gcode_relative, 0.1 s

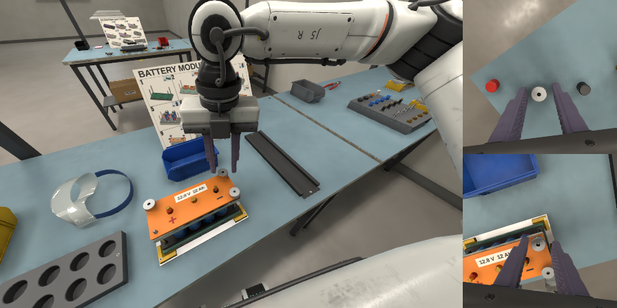R 385 -72 139, 0 0 -100, -24 -97 0, 37. L 184 558 17, 0 0 -100, 97 -23 0, 41. Base. Camera 148 -23 426, 68 -20 -71, -28 -96 0

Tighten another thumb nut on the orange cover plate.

T2 G91 G1 X0.0 Y0.0 Z0.0 A0.0 B0.0 C0.0 S16.4
